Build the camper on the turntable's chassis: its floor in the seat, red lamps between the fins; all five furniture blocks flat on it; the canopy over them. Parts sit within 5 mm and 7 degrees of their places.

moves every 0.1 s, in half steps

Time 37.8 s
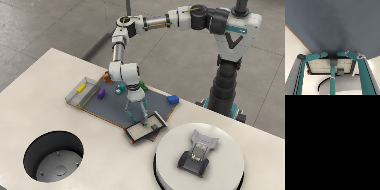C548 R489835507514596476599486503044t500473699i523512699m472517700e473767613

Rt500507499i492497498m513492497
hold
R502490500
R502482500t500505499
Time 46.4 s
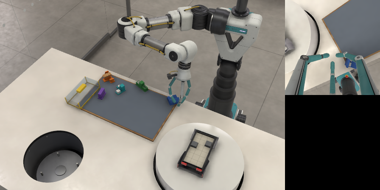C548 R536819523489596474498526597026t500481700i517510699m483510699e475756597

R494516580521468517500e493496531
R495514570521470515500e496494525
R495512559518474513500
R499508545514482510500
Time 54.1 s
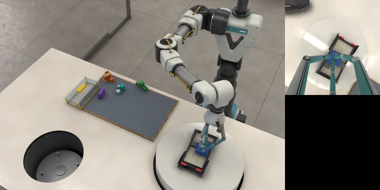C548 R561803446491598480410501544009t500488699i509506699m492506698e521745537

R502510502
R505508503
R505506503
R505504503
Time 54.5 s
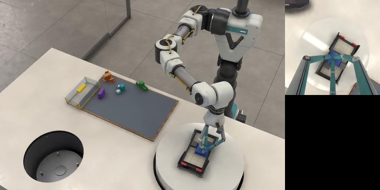C548 R561805447491598480410501544009t500488699i509506699m492506698e521746537

R505502503
hold
hold
hold
Rt500502499i499499499m501498499
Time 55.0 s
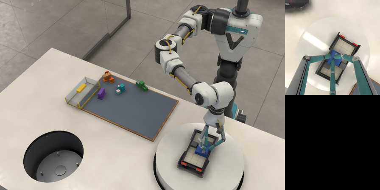C548 R561806447491598480410501544009t500488699i509506699m492506698e520746537

Rt500501500i500500501m501500500
Rt500499500i501500500m499501500
Rt500498500i502500500m498501500
Rt500498500i502501500m497501500
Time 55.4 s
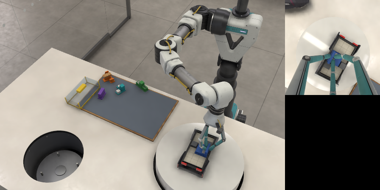C548 R561806447491598480410501544012t500486699i509507699m491507698e520746537

Rt500497500i503501500m497501500
Rt500498500
Ri503501500m498501500
R502496502m498500501
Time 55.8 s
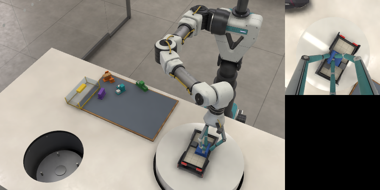C548 R561806447491598480410501544019t500483699i513508699m488509699e520746537

R502490502i502501500m498500501
R501480504m498500501
R499470506
R489468520496502499500t500494500i505502500m495503500
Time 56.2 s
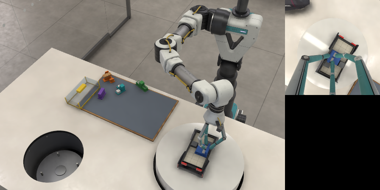C548 R560802447491597480410501544021t500483699i515509699m485509700e520745537

R474472539493502497500t500491500i508504500m492504500
R455482560491504495500
R437496579489506494500
R429510592489508496500
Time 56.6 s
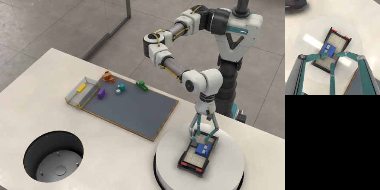C548 R552800458493596473412507547038t500474699i522513699m478512700e507744546

R424516599489510496500
R425518601492510499500
R425520601494510501500e419514606
R425520601496510501500
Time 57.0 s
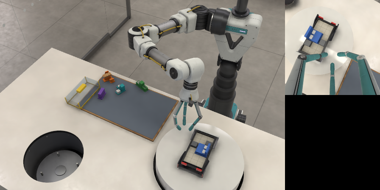C548 R537804475492594468415510551039t500474699i522513699m478513700e490748565

R424518599498510502500
R424518599500510502500
R424518597503510504500
R424518599505512503500
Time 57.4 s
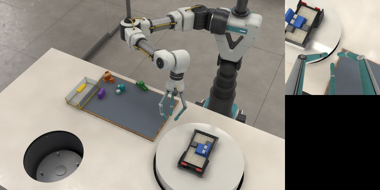C548 R522808493489594468418510557039t500474699i522513699m478513700e479750584

R424518599505512503500
R426518598505512503500
R424518597505510505500
R424516597505510505500
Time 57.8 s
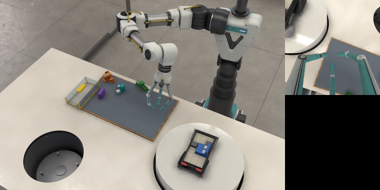C548 R509811509485594470422507562039t500474699i522513699m478513700e473753604

R424516597507512505500
R424518597507512503500
R424518597504510499500
R422518597503510495500
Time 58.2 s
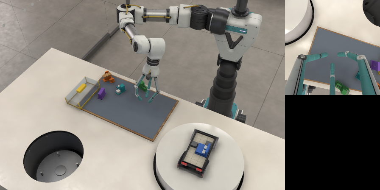C548 R493815528482595474426504568039t500474699i522513699m478513700e472756625

R422516599501508492500
R420516599502508488500
R418516598500508484500
R418516598499508480500e541510621
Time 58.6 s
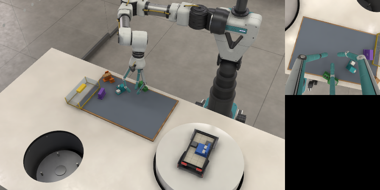C548 R480818544487596475430509571039t500474699i522513699m478513700e477758649

R418518600496508474500e546512612
R421516593494506473500e545514594
R430514584491504471500
R446512567492504477500
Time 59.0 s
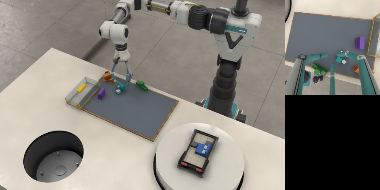C548 R465822562504596472436524573039t500474699i522513699m478513700e485760667

R463508546493502483500
R480502527496502490500
hold
R501498504
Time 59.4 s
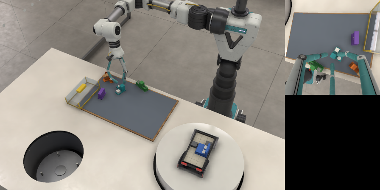C548 R461823567510595470439530573039t500474699i522513699m478512700e488760672

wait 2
R504502499
R504510497
R503522495
R503530495
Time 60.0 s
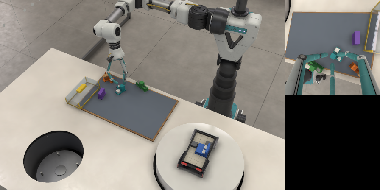C548 R461825566510595470439530573039t500474699i522513699m478513700e487760671

R503532495
R504530497t500503500i498499500m503499500
R504524499t500502499m503499499
R504514499t500504499i495497499m506497498
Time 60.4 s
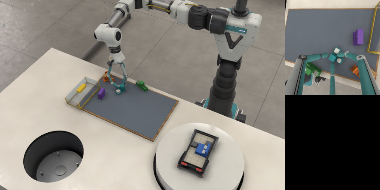C548 R462831566510595470439530573035t500477699i521512699m480512699e487760671

Rt500502500i498499500m501499500
Rt500503500i497498499m503498500
R502498502t500500501i500500501m499501501
Rt500502500i497498500m503498500
Rt500499501i501500501m498501501
Rt500502500i499499500m501499500
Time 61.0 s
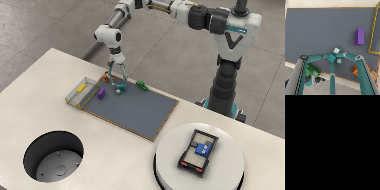C548 R462832566510595470439530573028t500479700i518510699m482510699e487760671

Rt500505500i496498500m504498500
Ri496498500
Rt500501500i499500500m501500500
Rt500504499i495497498m505497498
hold
Rt500505498i494497498m506496498
